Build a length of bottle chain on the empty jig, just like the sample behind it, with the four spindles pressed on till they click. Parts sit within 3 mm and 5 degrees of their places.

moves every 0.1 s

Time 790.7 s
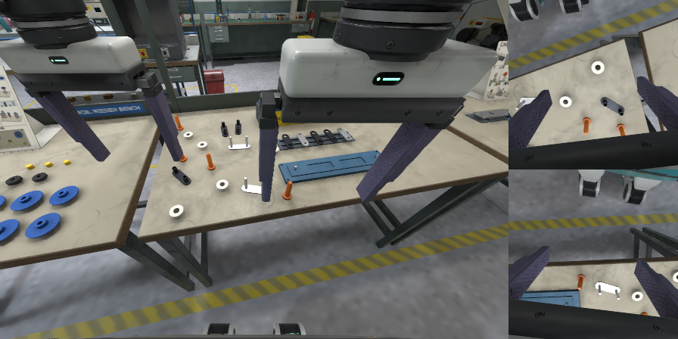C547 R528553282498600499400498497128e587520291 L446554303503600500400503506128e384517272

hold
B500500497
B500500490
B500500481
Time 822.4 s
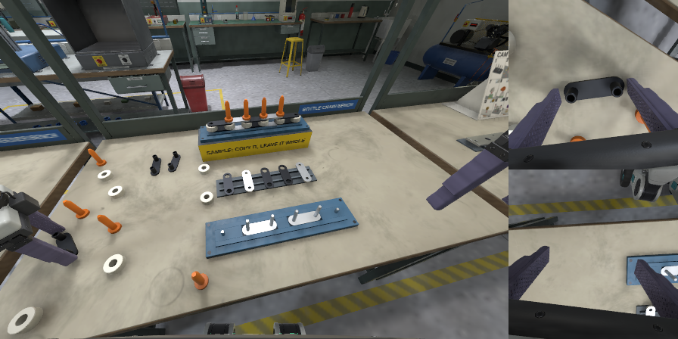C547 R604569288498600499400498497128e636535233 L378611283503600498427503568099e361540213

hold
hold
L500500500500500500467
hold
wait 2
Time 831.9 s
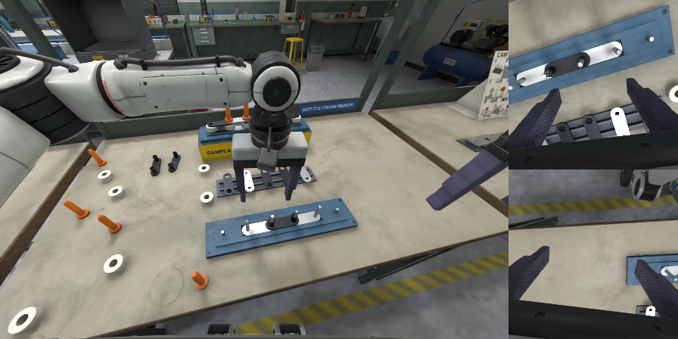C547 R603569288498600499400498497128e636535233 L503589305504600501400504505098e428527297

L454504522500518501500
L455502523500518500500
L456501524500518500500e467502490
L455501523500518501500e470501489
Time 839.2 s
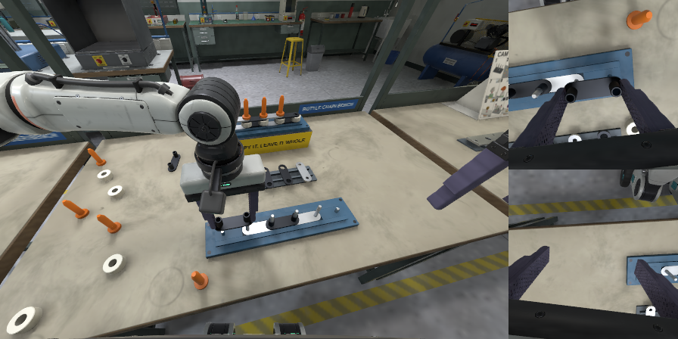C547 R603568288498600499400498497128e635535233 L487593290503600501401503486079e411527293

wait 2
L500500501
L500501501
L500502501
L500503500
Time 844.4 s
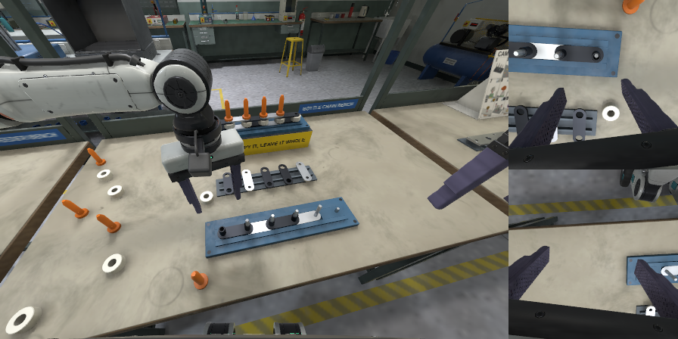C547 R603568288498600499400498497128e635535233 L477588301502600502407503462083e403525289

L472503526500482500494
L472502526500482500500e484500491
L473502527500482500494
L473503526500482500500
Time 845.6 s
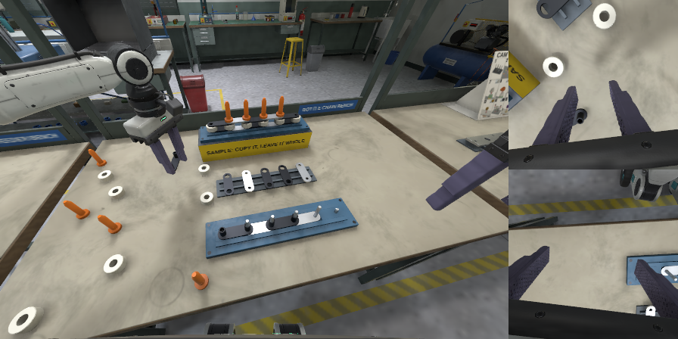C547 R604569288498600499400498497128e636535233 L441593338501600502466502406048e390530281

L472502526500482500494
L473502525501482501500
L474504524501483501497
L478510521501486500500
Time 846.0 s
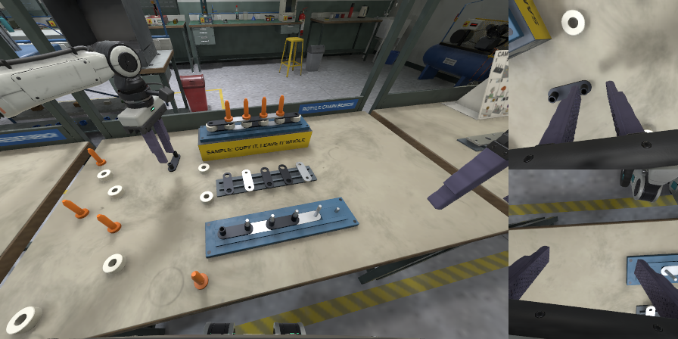C547 R603568288498600499400498497128e635535233 L429593350500600502492502400039e392530283

L484516517501490500500
L491522510501494501500
L496526505500497501500
L498527502
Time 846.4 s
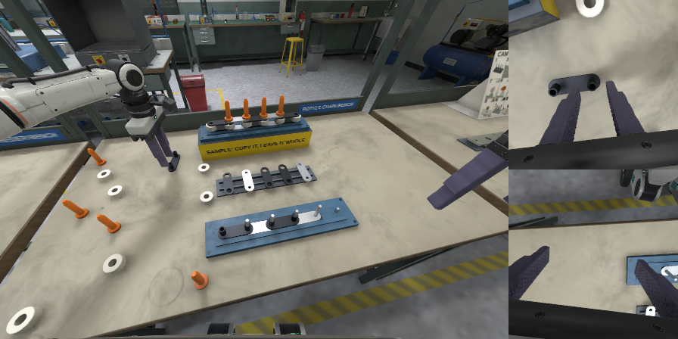C547 R603568288498600499400498497128e635535233 L426604354499600502500502400039e394535285

L500525501
L500518500501500500500e499505500
L500510501e499501499
L500504500
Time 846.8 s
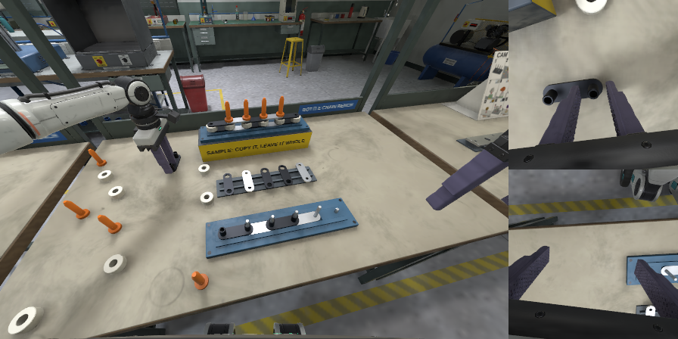C547 R604569288498600499400498497128e636535233 L426611354499600503500503400039e394538285

hold
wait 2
L500500500500500500468
hold
hold
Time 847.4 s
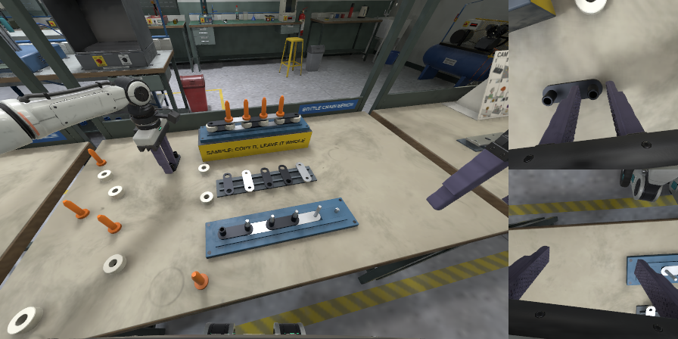C547 R604568288498600499400498497128e636535233 L426611354499600503500503400036e394538285

hold
hold
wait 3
L500496500
L500491500
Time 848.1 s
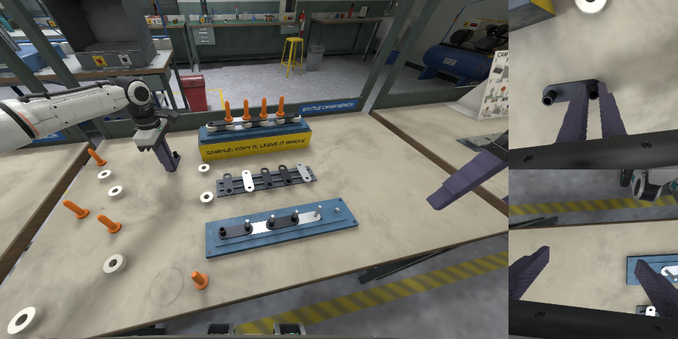C547 R604568288498600499400498497128e636535233 L426611354499600502500502400015e394538285

L500481500
L500472500
L502466500
L506466499500502500500
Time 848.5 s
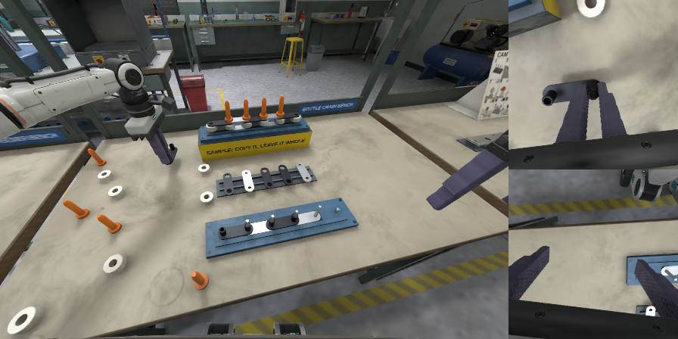C547 R604568288498600499400498497128e636535233 L426600354499600503500503400015e394534284

L515472495500505500500
L523479491500508500500e504487501
L531486486500511500500
L539491483500514500500
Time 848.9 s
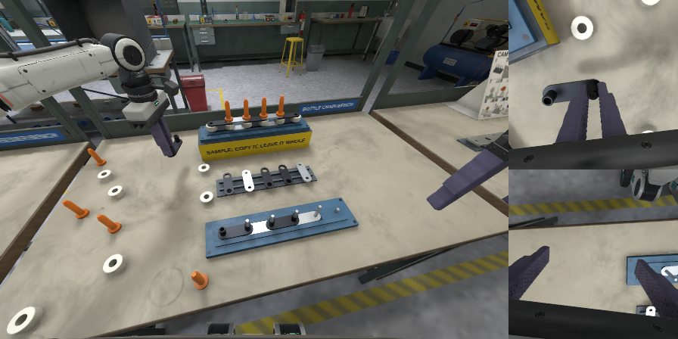C547 R604568288498600499400498497128e636535233 L435590350500600503488503401015e395529285

L543494481500516500500
L545495480499516500500
L546498480499516499500e514496508
L546500481500516499500e517496509
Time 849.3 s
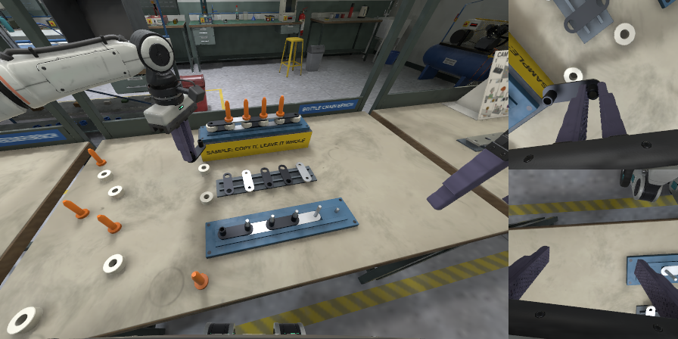C547 R603569288498600499400498497128e636535233 L455588340500600502465502407015e400527288

L545499483500516500500e520497510
L545498483500516500500e523498511
L547498482500516499500e525497510
L548499480500516499500e527498510
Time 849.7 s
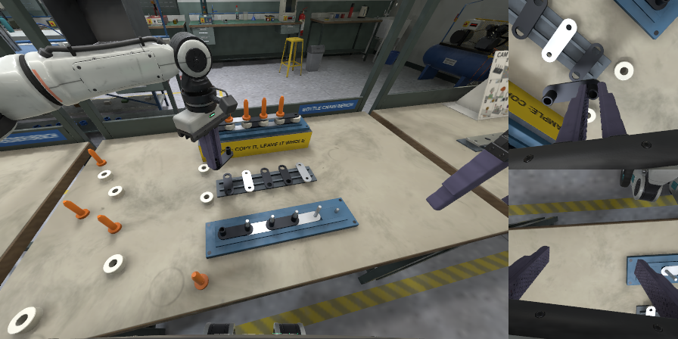C547 R604568288498600499400498497128e636535233 L475587332501600502443502418015e410526292

L547498480500515500500e529498510
L546498481500515499500e531497509
L546498481500516499500
L545498480500516499500
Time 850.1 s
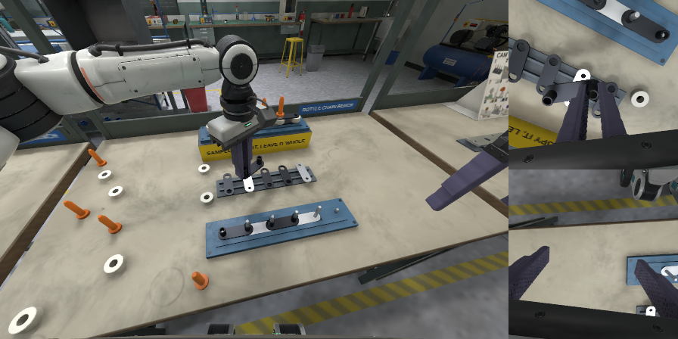C547 R604569288498600499400498497128e636535232 L495587323501600502425502434015e424525296

L545498481500516500500
L546497482500516500500
L546496482500516499500
L544497481500516499500e537497497
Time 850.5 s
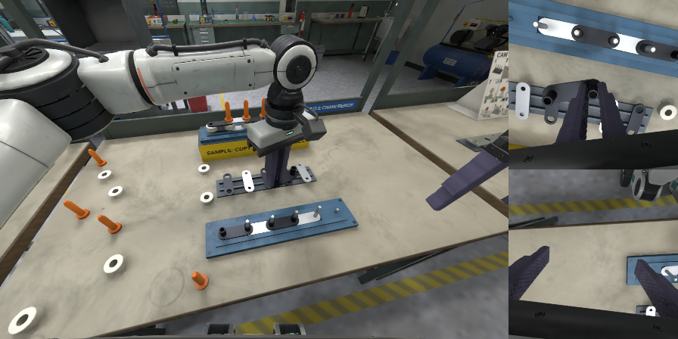C547 R603569288498600499400498497128e635535233 L515586314502600501411502455015e441525297

L544498482501516499500e539497495
L545499482501515499500e541500493
L542501484500514499500e539502492
L536503486500512499500e533502491
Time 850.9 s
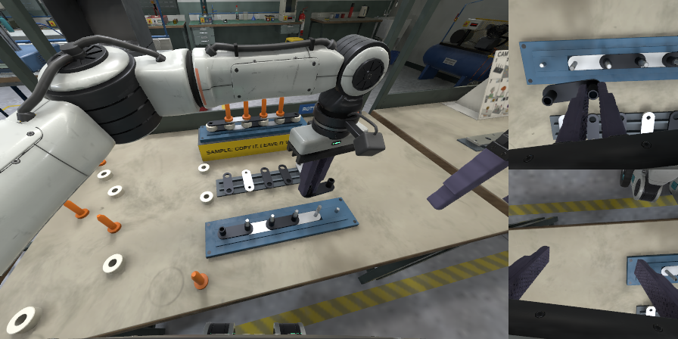C547 R603568288498600499400498497128e635535233 L534586306502600501403502477015e460525294

L525506490501509499500
L514508494501505500500
L506509498
L502510500500500499500
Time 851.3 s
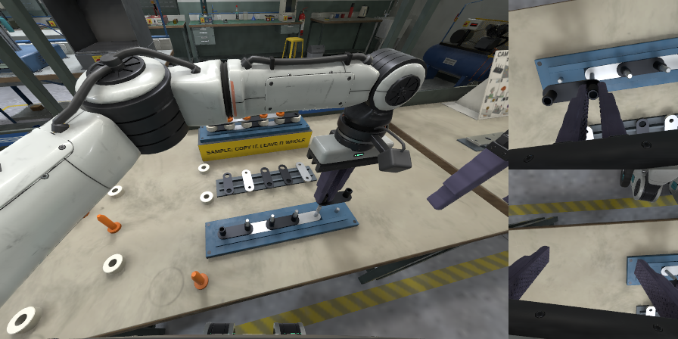C547 R604568288498600499400498497128e635535233 L541589303502600501401502486015e467526292

L500509500
L499506500
L500504500
L500502500
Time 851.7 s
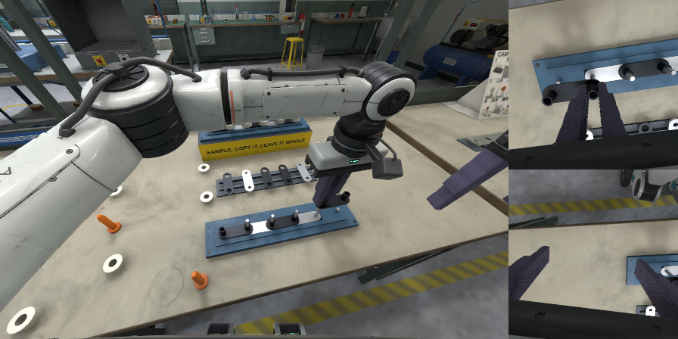C547 R603568288498600499400498497128e635535233 L541592303503600501401503485015e466528293

hold
hold
L500501499
L500502498
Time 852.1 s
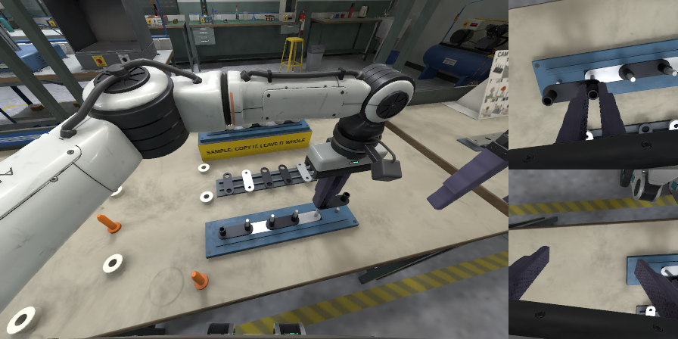C547 R603568288498600499400498497128e635535233 L541593303503600501401503485015e466528293

L500502498
L500501498
hold
L500500500
hold
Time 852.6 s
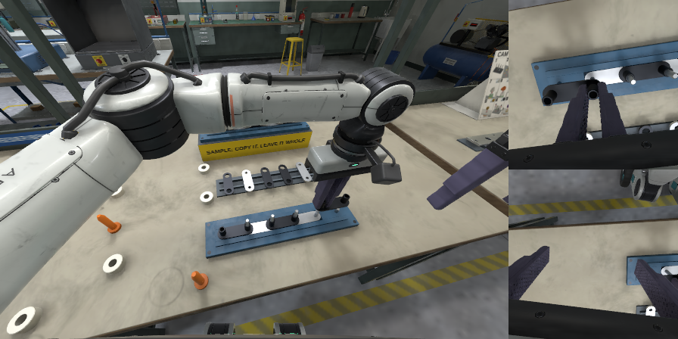C547 R604568288498600499400498497128e635535233 L541593302503600501401503485015e466529293

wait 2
L501500501
L501501501
L501503500
L501503499
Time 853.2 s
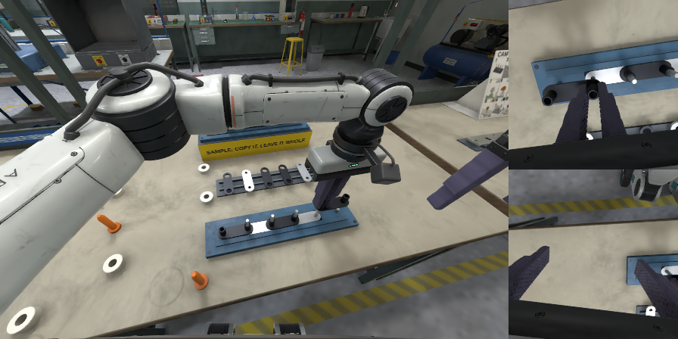C547 R604568288498600499400498497128e635535233 L542594302503600501401503485015e467529293

L500503500
hold
hold
hold
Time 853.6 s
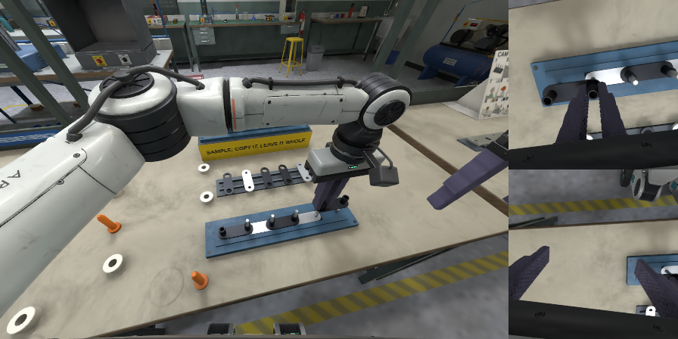C547 R603568288498600499400498497128e635535233 L542595302503600501401503485015e467530293

L499506500
L499512500
L499514500
L500512500
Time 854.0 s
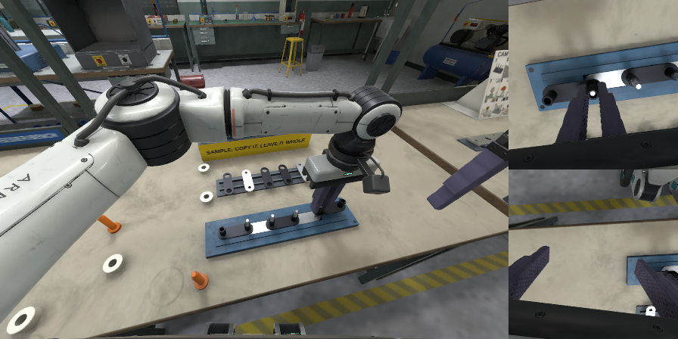C547 R603568288498600499400498497128e635535233 L541600302503600501401503485015e466532293

L500509500
L500506500
L501504500
L501503500
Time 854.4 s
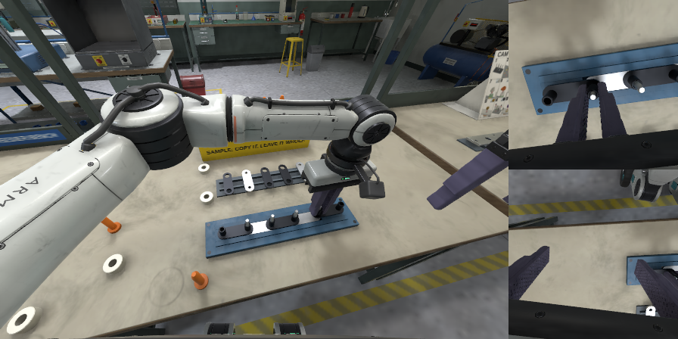C547 R604568288498600499400498497128e636535233 L541603302503600501401503485015e466534293

hold
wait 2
L500501500
L501503500
L500504500
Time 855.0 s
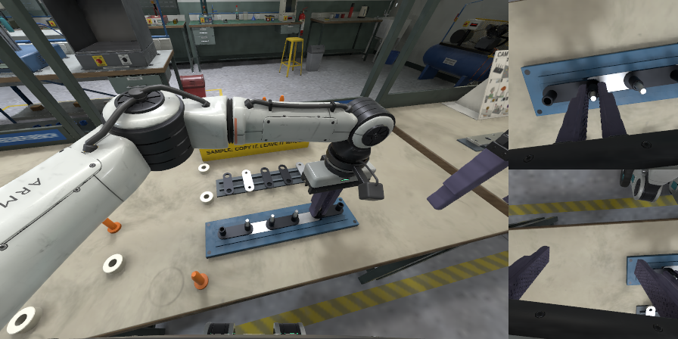C547 R604568288498600499400498497128e636535233 L542604302503600501401503485015e467534293

L500504500
L500504500
L500504500
hold
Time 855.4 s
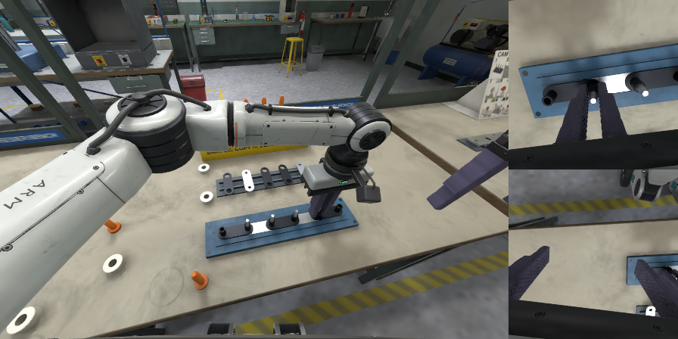C547 R603568288498600499400498497128e635535233 L542606302503600501401503485015e467536293

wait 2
L500500499500500500525
hold
L500500500
hold
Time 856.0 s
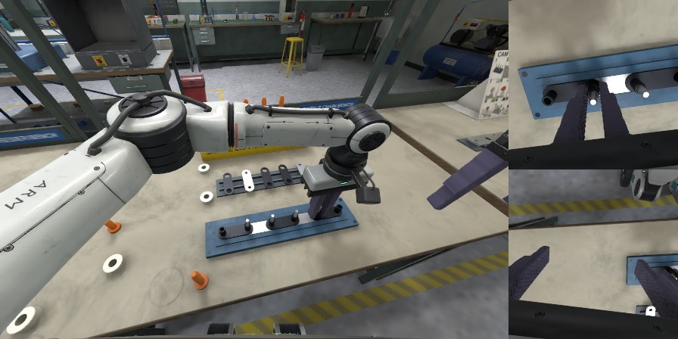C547 R604568288498600499400498497128e636535233 L542606302503600501401503485030e467536293

hold
hold
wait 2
L500496500
L499492500
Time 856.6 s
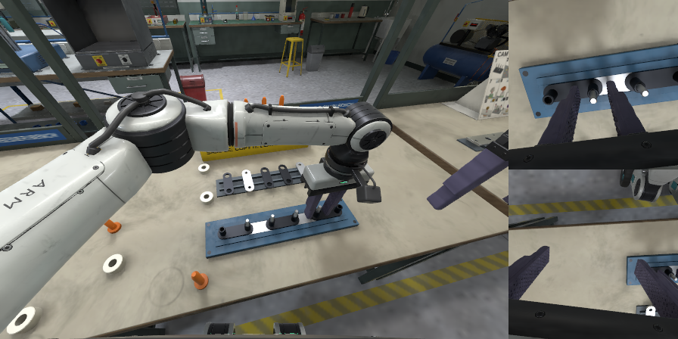C547 R603568288498600499400498497128e635535233 L542605302503600501401503485040e467535293

L499484500
L498478500e499484499
Re500498499 L497473501e497482499
L494471503500500500504
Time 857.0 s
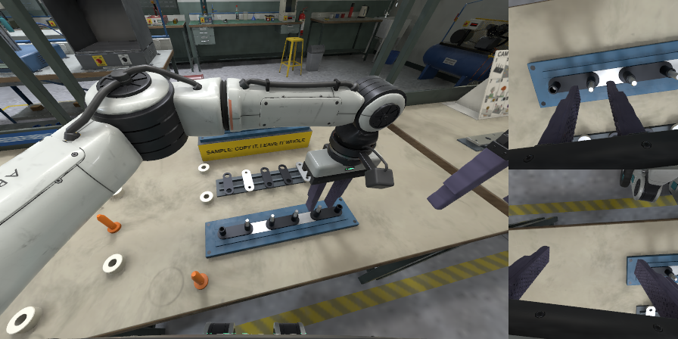C547 R603568288498600499400498497128e635535233 L540594302503600501401503485040e465530293

L485476508
L476484513
L466493517
L459501519
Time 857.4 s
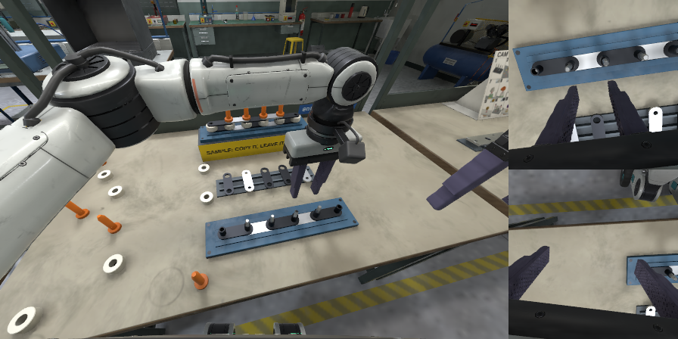C547 R603569288498600499400498497128e635535232 L528589309503600502401503485044e456527296

L457504522
L457504525499500501504e464501504
L457504526e466500502
L457505526e466502500
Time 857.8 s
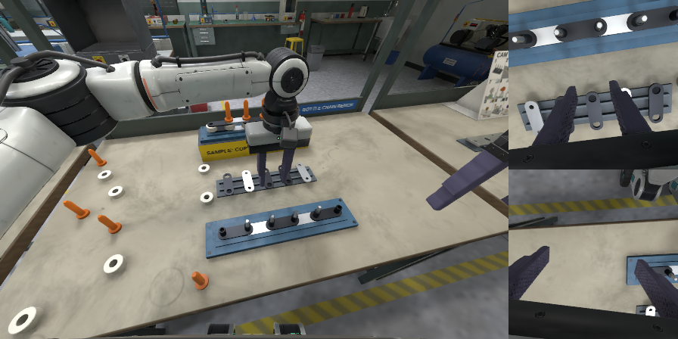C547 R603569288498600499400498497128e636535232 L509591320503600501401503485048e439528298

L455506525
L454504525500500500504
L454503525
L455503524500500501503
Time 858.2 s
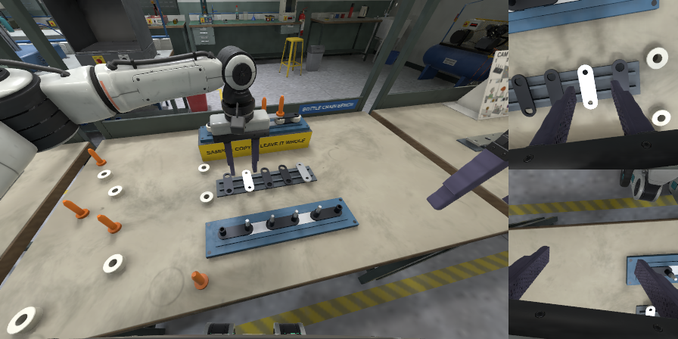C547 R604568288498600499400498497128e636535233 L489593331503600501401504486055e424530297

L456504523e475501494
L457504522e476500493
L456503522
L456502522500499500504
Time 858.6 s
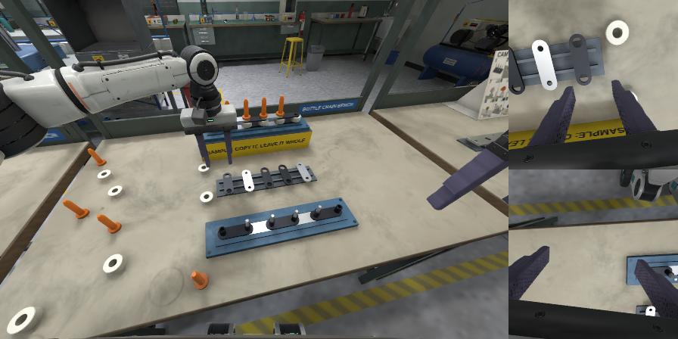C547 R604568288498600499400498497128e636535233 L469594340503600500401503485059e413531294

L459505521
L464508519
L473513515
L482517510
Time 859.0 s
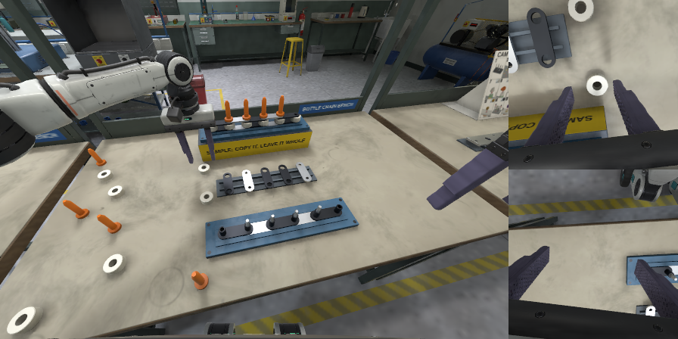C547 R604568288498600499400498497128e636535233 L455599348503600500401503485059e407534292

L491521505
L497523501e499507500
L500522500
L501519500
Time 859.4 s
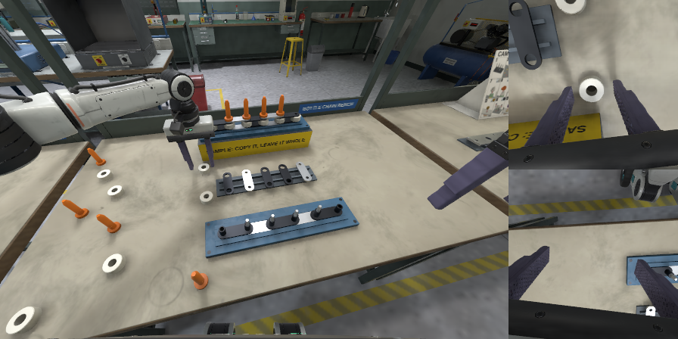C547 R603568288498600499400498497128e635534233 L454608349503600500401503485059e407537292

L500514500
L500509501
hold
L500501500
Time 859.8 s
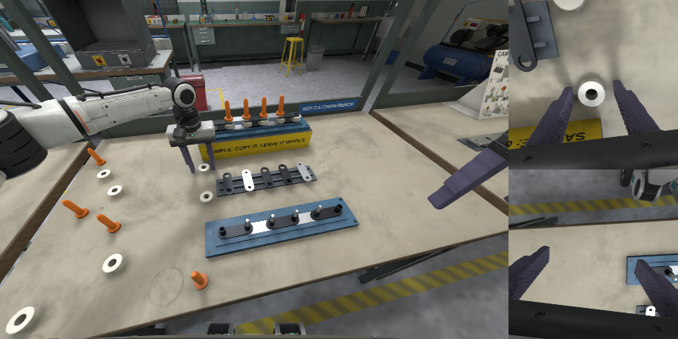C547 R603568288498600499400498497128e635534233 L454611349503600501401503485059e407539292

hold
hold
L500500500500500500469
hold
hold
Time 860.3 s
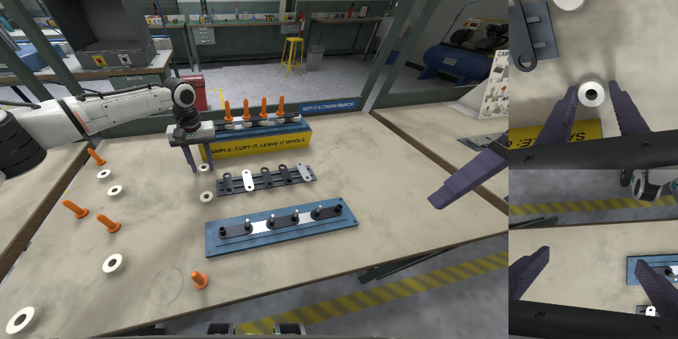C547 R603568288498600499400498497128e635534233 L454611349503600501401503485039e407539292

hold
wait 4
L500495500
L500490501
L500482501
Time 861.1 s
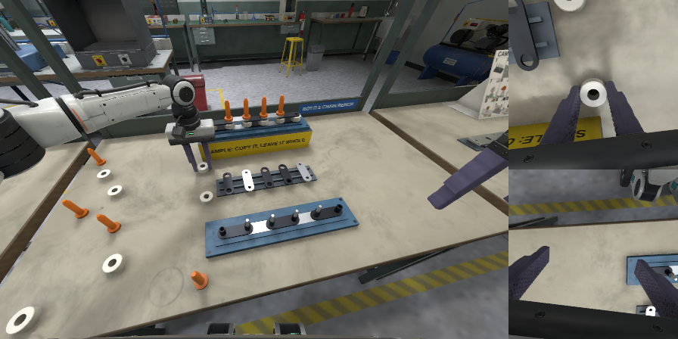C547 R604568288498600499400498497128e635534233 L454609349503600501401503485038e407539292

L500476499
L502472497
L507472495
L518477490e506485502
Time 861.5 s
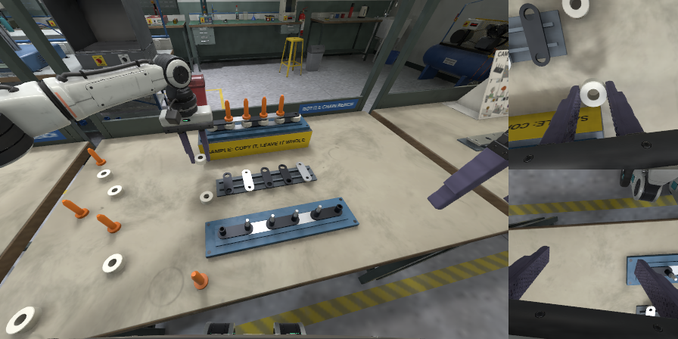C547 R604568288498600499400498497128e636534233 L455597348503600501401503485038e407534292

L529483485
L537488481
L542493479
L544493477
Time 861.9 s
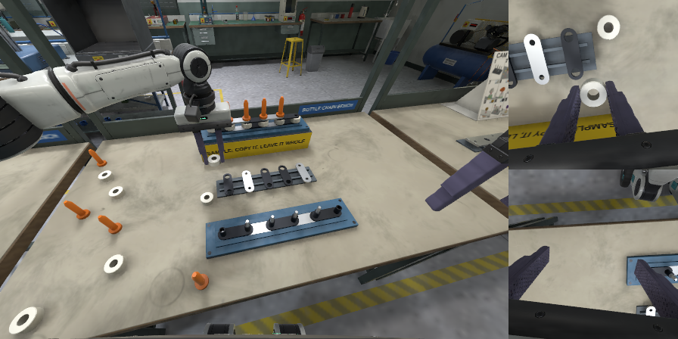C547 R604569288498600499400498497128e636535232 L470593340503600501401503485038e412531294

L544494476
L543495477e523493505
L541497478
L541497477
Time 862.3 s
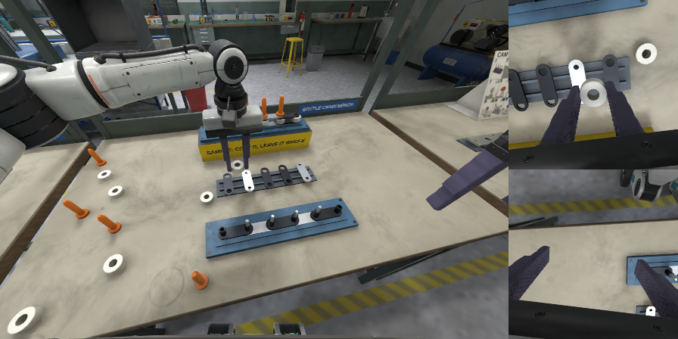C547 R603569288498600499400498497128e635535232 L489590330502600501401503485038e423528296

L543496477
L544496475
L544496473
L544495474e535493499
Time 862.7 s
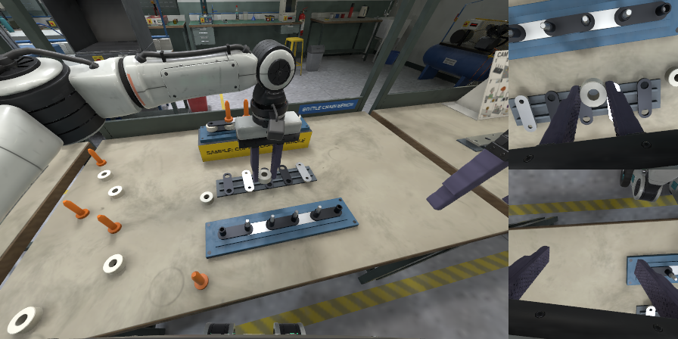C547 R603568288498600499400498497128e635535233 L509588319502600501401503485038e437527298

L545495475
L544495476
L543496478
L539499479
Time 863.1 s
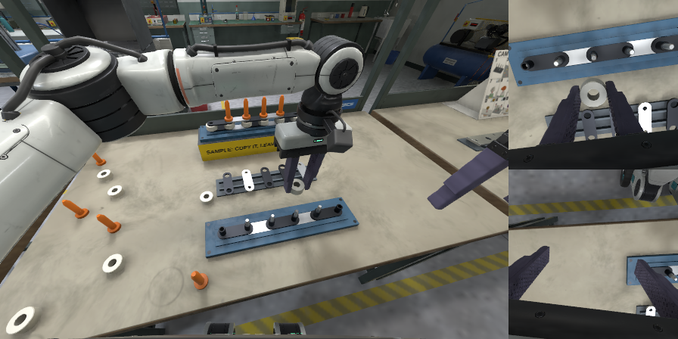C547 R603568288498600499400498497128e635534233 L528586308502600500401502485038e454525296

L535502481
L527506486
L518510491
L509513496e508503498
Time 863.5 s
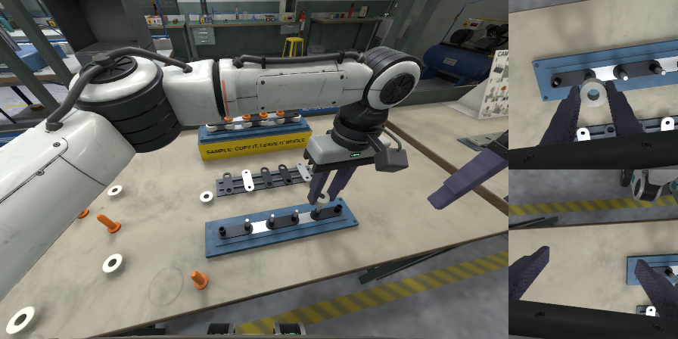C547 R603568288498600499400498497128e635534233 L540588302502600500401502485038e465526293

L504514499
L501513501
L500512501
L500510500
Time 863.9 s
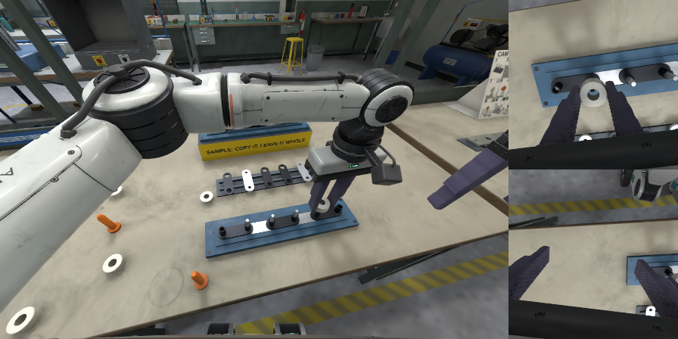C547 R603568288498600499400498497128e635534233 L541594301503600500401503485038e466529293

L500509500
L500508500
L500506500
L500504500
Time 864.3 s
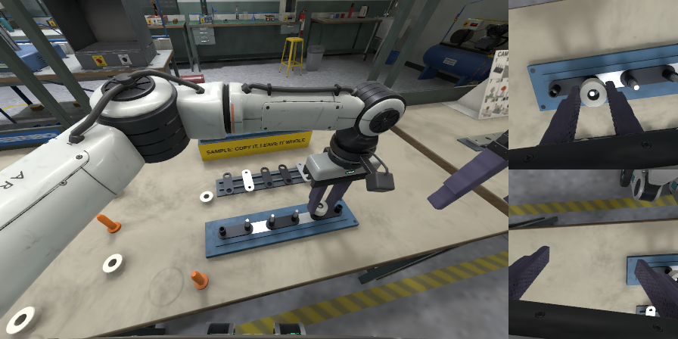C547 R603568288498600499400498497128e635534233 L541598301503600501401503485038e466531293

L501503500
hold
L500501500
hold
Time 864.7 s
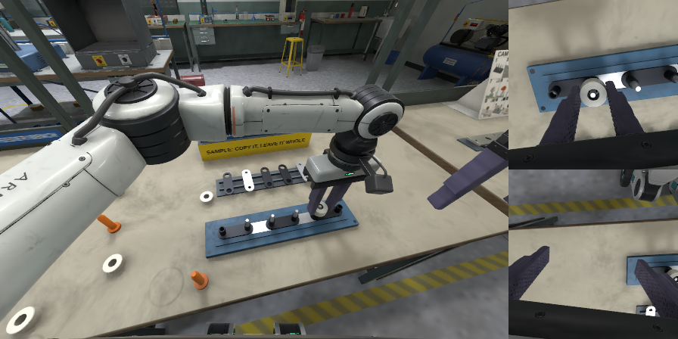C547 R604568288498600499400498497128e635534233 L541599301503600501401503485038e466531293

hold
L501500500
L501501500
L501502499
L500503500
